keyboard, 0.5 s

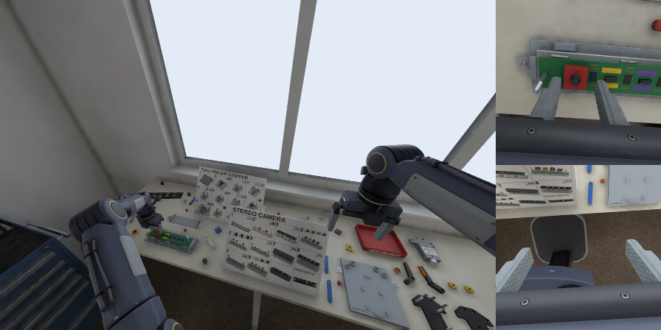R 293 401 280, 0 100 0, 97 0 -24, 110. L -474 757 531, 1 100 4, 96 0 -27, 40. Base. Camera 829, 0 55 83, 100 0 0

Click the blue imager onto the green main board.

L> d98 r19 w29 k2 e6
